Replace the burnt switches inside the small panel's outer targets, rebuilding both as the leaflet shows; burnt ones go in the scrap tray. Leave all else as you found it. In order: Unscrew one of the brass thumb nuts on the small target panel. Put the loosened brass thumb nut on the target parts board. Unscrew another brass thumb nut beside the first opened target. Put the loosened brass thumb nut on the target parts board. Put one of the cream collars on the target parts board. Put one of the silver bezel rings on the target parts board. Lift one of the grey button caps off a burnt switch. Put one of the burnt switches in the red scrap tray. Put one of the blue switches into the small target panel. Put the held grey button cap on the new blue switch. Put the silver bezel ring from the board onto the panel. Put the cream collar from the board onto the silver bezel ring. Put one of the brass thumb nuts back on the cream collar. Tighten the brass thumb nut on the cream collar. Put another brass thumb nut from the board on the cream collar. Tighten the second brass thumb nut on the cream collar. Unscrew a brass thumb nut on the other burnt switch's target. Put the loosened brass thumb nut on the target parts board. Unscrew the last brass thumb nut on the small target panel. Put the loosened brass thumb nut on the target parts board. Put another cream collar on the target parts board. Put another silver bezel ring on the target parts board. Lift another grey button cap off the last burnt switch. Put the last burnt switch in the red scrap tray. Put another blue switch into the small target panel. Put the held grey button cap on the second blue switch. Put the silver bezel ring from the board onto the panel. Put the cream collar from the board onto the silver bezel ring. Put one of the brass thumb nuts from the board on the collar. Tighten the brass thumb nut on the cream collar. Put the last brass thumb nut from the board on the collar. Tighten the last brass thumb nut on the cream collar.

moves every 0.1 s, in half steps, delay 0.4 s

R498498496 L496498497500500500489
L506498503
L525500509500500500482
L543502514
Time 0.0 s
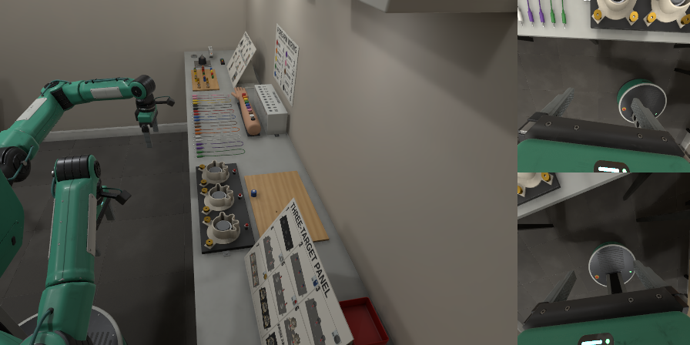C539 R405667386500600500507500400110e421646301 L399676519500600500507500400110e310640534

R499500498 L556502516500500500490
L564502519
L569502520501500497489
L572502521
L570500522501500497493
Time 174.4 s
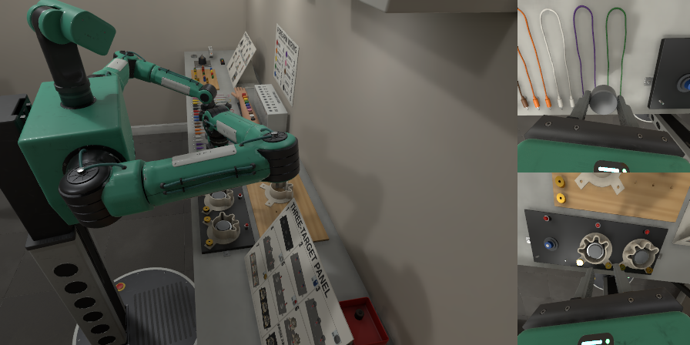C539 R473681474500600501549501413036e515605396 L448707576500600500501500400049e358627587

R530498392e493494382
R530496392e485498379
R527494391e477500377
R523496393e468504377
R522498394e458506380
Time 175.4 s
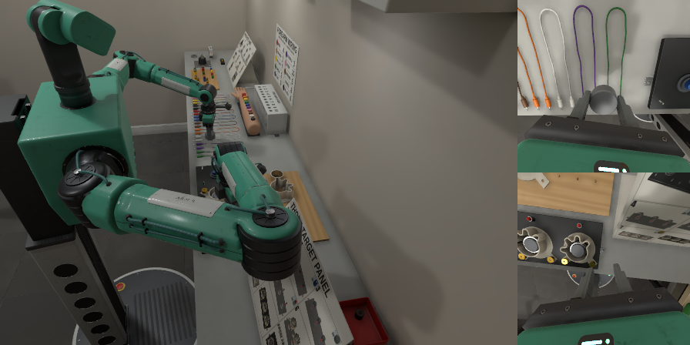C539 R487678419500600501549501413036e510603333 L448707576500600500501500400049e358627587

R516504397e405528403
R514502393e394532409
R512498392e387534417
R512498397e391534433
R515498407e401532448
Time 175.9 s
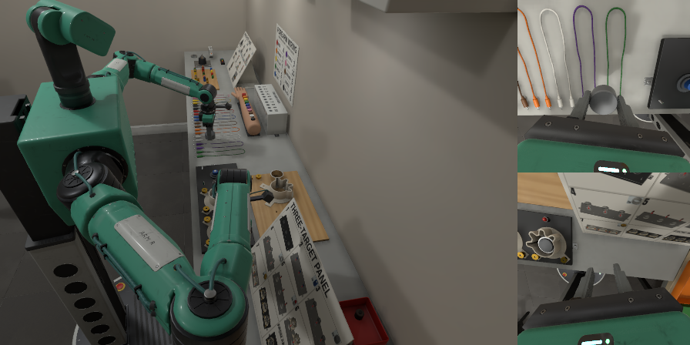C539 R491679391500600501549501413036e489608301 L448707576500600500501500400049e359627587

R513498421e420524463
R509498435
R506498452
R504500464
R501500481
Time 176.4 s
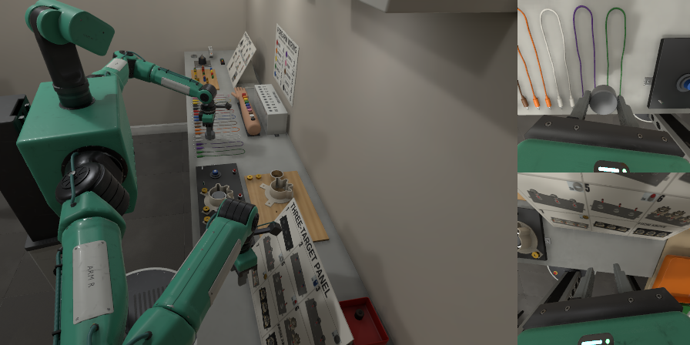C539 R495678362500600501549501413036e455618278 L448707576500600500501500400049e359626587

hold
hold
hold
hold
hold
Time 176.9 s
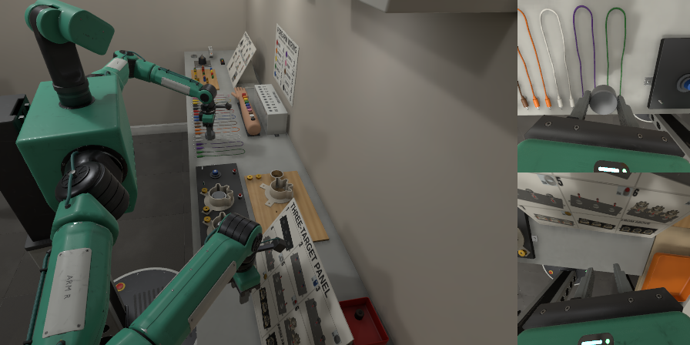C539 R496679355500600500549500413036e447621276 L448707576500600500501500400049e359626587

hold
R498498501
hold
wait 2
L502498487500508500500
L506498472500516500500
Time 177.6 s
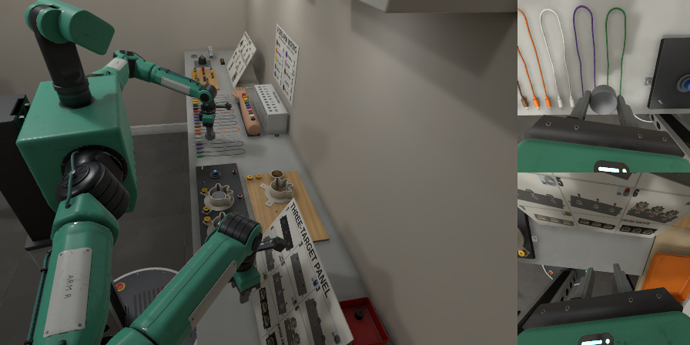C539 R496679355500600500549500413036e447621276 L448707576500600500501500400049e359626587

L511498456500528500500
L512498444500538500500
L513498439500544500500
L511498438500548500500
L508498442500550500500
L508498442499550498500
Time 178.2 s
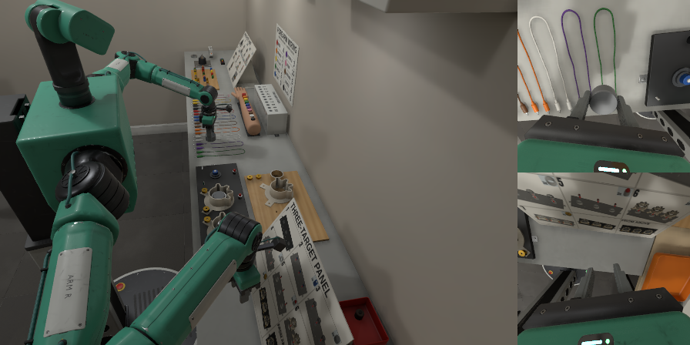C539 R496678355500600500549500413036e447621276 L449707571500600500490500401049e361627587

L509500443499550498500e532506501
L508502446500550500500
L510500445500552500500
L509500443498552501500
L509500443500550500500
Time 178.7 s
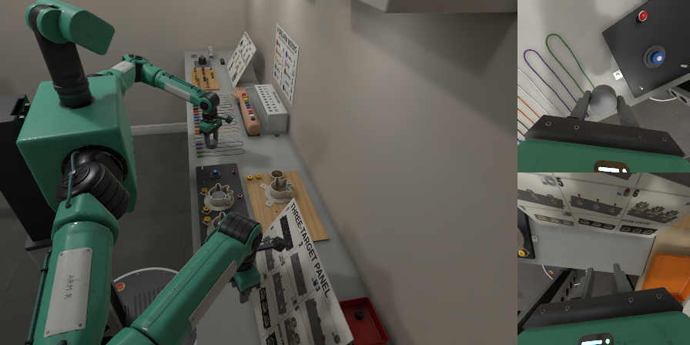C539 R496679355500600500549500413036e447621276 L453707554500600500444500417049e369631587

L512498440500550500500
L515498434500550500500
L518502430500546500500
L513516439500530500500
L508530451499514498500
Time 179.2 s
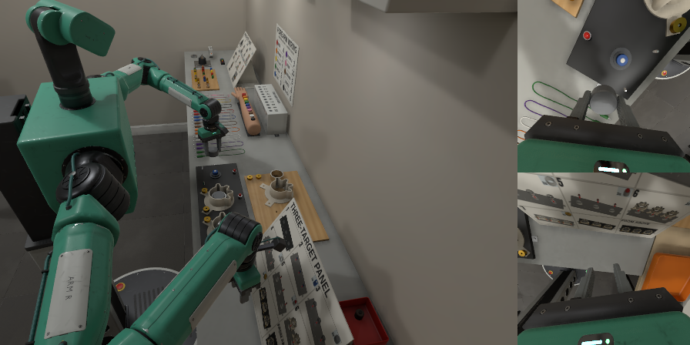C539 R496678355500600500549500413036e447622276 L455708540500600500415500448049e377634587

L501534472
L500528491
L497516499
hold
hold
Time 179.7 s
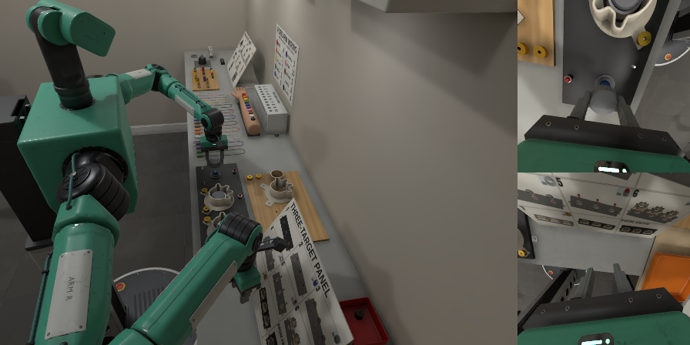C539 R497679355500600500549500413036e447622276 L459711524500600500402500479049e390640585

L498498501
hold
hold
hold
L497498504
hold
